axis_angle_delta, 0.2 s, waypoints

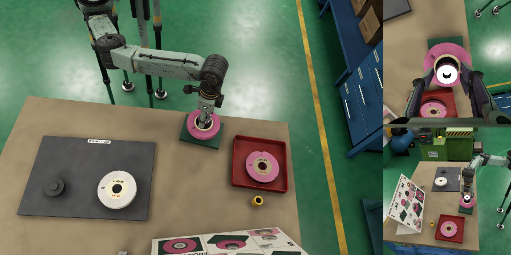R 581 532 124, 0 0 -100, -99 11 0, 58. Camera 1104 543 951, -49 -5 -87, -22 97 7

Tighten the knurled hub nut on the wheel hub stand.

position: 0.0 0.0 0.0; rotation: 0.00 0.00 1.00 47.8
